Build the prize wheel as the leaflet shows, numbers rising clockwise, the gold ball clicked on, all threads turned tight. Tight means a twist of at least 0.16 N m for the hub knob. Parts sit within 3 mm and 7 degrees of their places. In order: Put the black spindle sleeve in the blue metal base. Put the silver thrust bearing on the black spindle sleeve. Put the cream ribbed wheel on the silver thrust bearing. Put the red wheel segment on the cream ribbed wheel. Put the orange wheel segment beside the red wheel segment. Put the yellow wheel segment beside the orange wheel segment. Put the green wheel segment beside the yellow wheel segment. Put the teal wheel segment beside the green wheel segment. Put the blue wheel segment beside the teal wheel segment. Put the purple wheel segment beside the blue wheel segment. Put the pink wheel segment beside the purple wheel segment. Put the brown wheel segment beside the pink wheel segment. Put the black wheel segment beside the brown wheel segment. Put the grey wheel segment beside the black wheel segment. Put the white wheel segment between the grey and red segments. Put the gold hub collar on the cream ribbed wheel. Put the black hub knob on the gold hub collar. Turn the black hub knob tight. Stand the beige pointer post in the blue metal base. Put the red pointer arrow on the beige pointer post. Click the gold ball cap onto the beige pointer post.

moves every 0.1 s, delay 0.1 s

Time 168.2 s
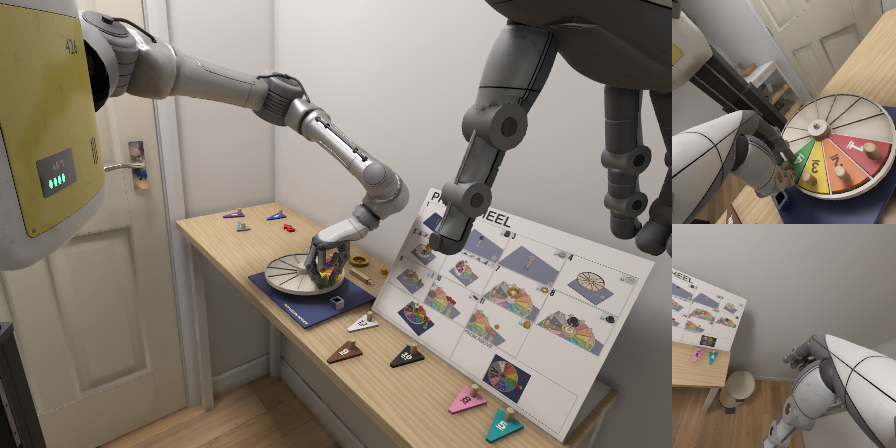C521 R533517308500600500598500517104t509490633i525612635m507613635r489613631e472498231 L500609456492599494595510529015t516465634i526434635m506433635r489456568e465519501

L511481484500494500500r500500503
L524487467500486500500
L533494454500479500500t500501501e525506477
L538500448500474500500e524509475
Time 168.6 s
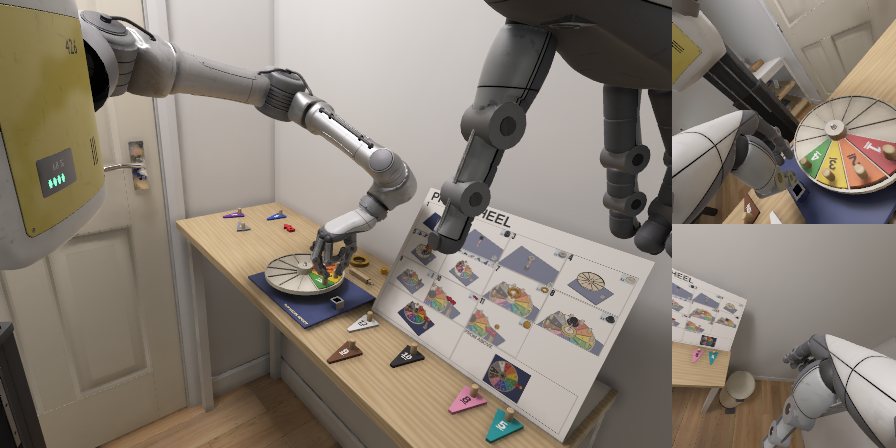C521 R532517308500600500598500517104t509490633i525612635m507613635r489613631e472498231 L506603446492599493590510542016t516465634i526434635m506433635r489456571e470519496

L540503447501469500500e522511475
L541504447500466500500e519512476
L542503449500464499500e517509478
L544504452500462499500e515509479
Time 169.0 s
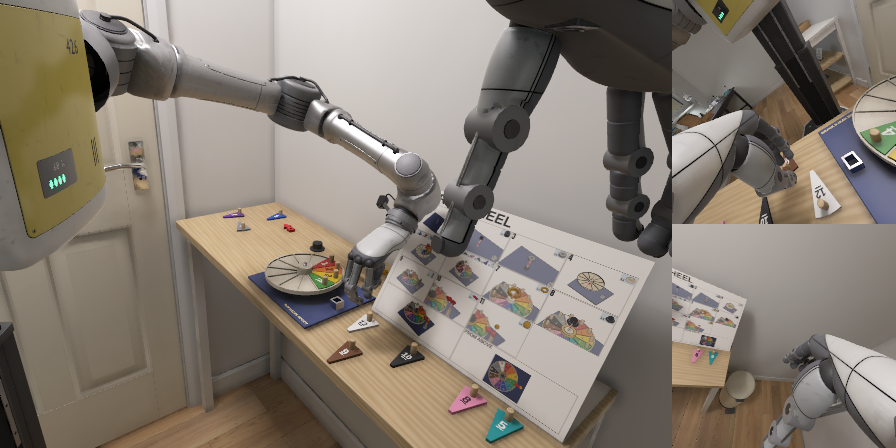C521 R533517308500600500598500517104t509490633i525612635m507613635r489613631e472498231 L523604423495599491563510577016t516466635i526434635m506433635r489456571e478522486

L546504454500461499500e514508479
L549504456500461499500e515505477
L551504458500462499500e517503473
L552504459500464499500e520499467
